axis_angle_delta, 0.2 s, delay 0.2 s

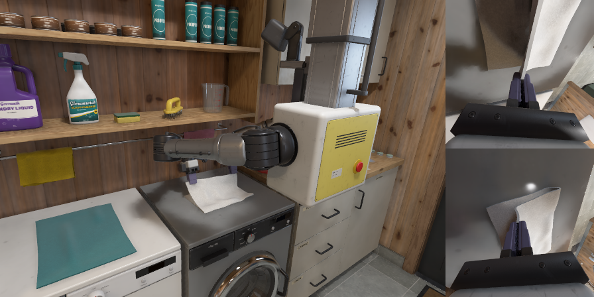R 561 -83 97, -37 0 -93, -93 1 37, 3. L 563 165 96, -37 0 -93, -93 1 37, 3. Base. Camera -472 722 653, 78 -55 -31, -57 -82 4

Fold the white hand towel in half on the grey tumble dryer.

right position: 1.7 0.0 -2.2; rotation: -0.39 0.92 0.08 0.2; gripper: 0.0
left position: 1.4 -0.1 -2.0; rotation: 0.08 1.00 -0.01 6.2; gripper: 0.0
